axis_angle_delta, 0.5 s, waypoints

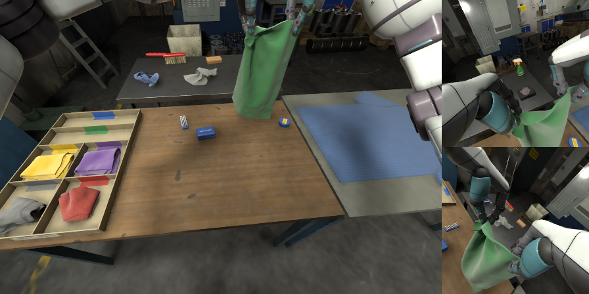R 865 -326 1240, 0 1 -100, 89 46 0, 0, tips 24 46 154, 32 65 156, 7 61 153. L 873 -179 1237, 0 -31 -95, -100 4 -1, 0, tips 19 -49 152, 31 -67 154, 6 -68 154. Base. Head -6 50. Camera 202 -8 1416, 63 -6 -77, -10 -100 0

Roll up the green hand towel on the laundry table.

right position: 0.0 0.0 0.1; thumb: 0.1 3.2 -1.3; index: -0.3 -2.2 -0.9; middle: 0.0 -0.6 -0.3
left position: 0.0 0.0 0.1; thumb: 0.5 -2.5 -1.1; index: -0.2 1.7 -0.7; middle: 0.1 0.9 -0.4
base: 0.0 0.0 0.0
